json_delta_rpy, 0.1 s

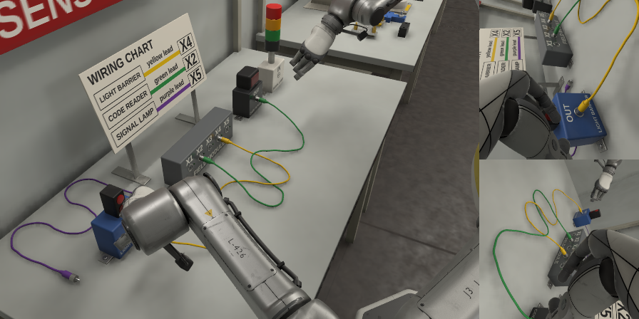R 593 -278 164, 50 -4 -87, 9 100 0, 12, tips 16 30 122, 18 71 124, 7 47 80, -11 44 71. L 742 383 120, 63 10 -77, -16 99 0, 12, tips 16 -30 122, 18 -71 124, 7 -47 80, -11 -44 71. Camera 336 808 731, 29 -72 -62, -93 -38 0

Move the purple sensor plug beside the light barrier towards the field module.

{"left": {"position": {"x": 9.0, "y": 19.6, "z": -4.1}, "rotation": {"roll": 0.1, "pitch": -0.4, "yaw": 0.8}}}
